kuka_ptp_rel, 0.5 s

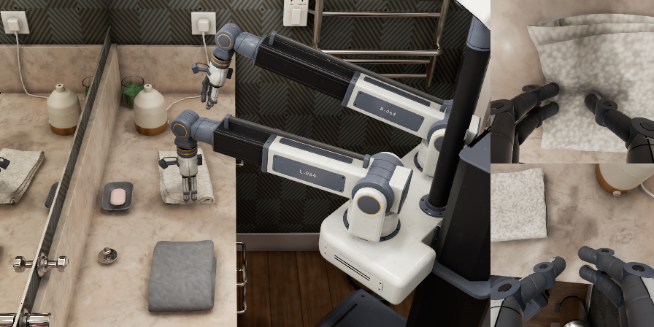R joints -23 102 262 3 -87 57, 720 126 172, 22 15 -96, 82 -57 10, 13, tips 0 -16 146, 12 14 147, -12 15 146. L joints 19 91 130 -1 -91 125, 569 352 27, -1 2 -100, 80 -60 -2, 26, tips 0 22 145, 12 -22 146, -12 -22 147. Torso joints 615. Camera -540 1280 1308, 53 -56 -63, -72 -70 1

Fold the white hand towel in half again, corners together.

R: GRIP(13.5)
L: PTP_REL {A1 -0.80, A2 0.00, A3 5.3, A4 -0.52, A5 -0.24, A6 0.81}
L: GRIP(0.2)
L: SET_thumb({thumb_x 0.0, thumb_y -7.0, thumb_z -0.1})
L: SET_index({index_x 0.0, index_y 5.0, index_z -0.2})
L: SET_middle({middle_x 0.0, middle_y 6.6, middle_z -0.3})
